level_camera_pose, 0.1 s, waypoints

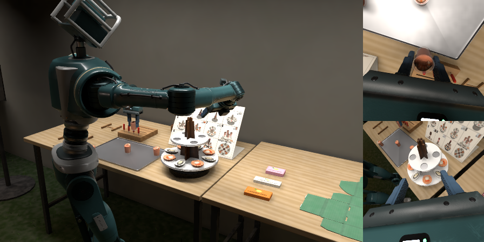R 133 433 1376, -33 65 69, 90 0 43, 75. L -282 660 1875, 0 100 0, -90 0 44, 41. Base. Camera 1543, 0 32 95, 100 0 0
R533608594467565569590500543075 L430665719500600500410500544041 B500500500

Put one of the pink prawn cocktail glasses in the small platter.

R533609594 L439661714500600500413500549038
